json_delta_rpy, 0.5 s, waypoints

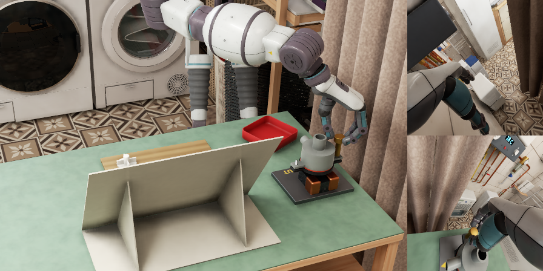R 853 155 144, 0 -1 -100, 34 94 -1, 21, tips 23 37 152, 33 80 155, 8 77 154. L 572 775 200, 0 0 -100, -100 0 0, 119, tips 21 13 152, 30 -130 154, 6 -130 154. Camera 2231 -367 1035, -84 11 -53, 12 99 2

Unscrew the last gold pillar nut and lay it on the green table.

{"right": {"position": {"x": -2.3, "y": 2.1, "z": -0.1}, "rotation": {"roll": 0.4, "pitch": -0.1, "yaw": -40.8}, "grip": 0.21, "thumb": {"thumb_x": -0.1, "thumb_y": -2.2, "thumb_z": 0.5}, "index": {"index_x": 0.0, "index_y": 0.5, "index_z": 0.1}, "middle": {"middle_x": 0.0, "middle_y": 4.4, "middle_z": -0.1}}, "left": {"position": {"x": 0.2, "y": 1.0, "z": -0.7}}}
